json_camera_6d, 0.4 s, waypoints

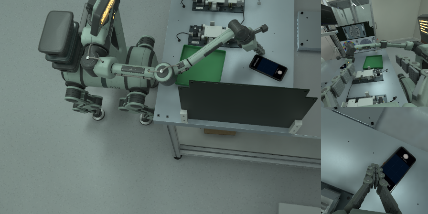R 454 -249 1646, 61 26 75, 6 93 -37, 0. L 152 -608 1527, -10 99 -11, -99 -8 9, 116. Camera 1512, -11 -36 -93
{"right": {"position": [0.454, -0.249, 1.646], "rotation": [0.793, -0.267, -0.547, 0.058, 0.928, -0.368], "gripper": 0.000}, "left": {"position": [0.152, -0.608, 1.527], "rotation": [-0.081, -0.120, -0.989, -0.992, -0.085, 0.092], "gripper": 0.116}}

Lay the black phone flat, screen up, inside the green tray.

{"right": {"position": [0.436, -0.211, 1.637], "rotation": [0.799, -0.264, -0.541, 0.058, 0.929, -0.367], "gripper": 0.000}, "left": {"position": [0.152, -0.607, 1.527], "rotation": [-0.081, -0.120, -0.989, -0.992, -0.084, 0.091], "gripper": 0.116}}
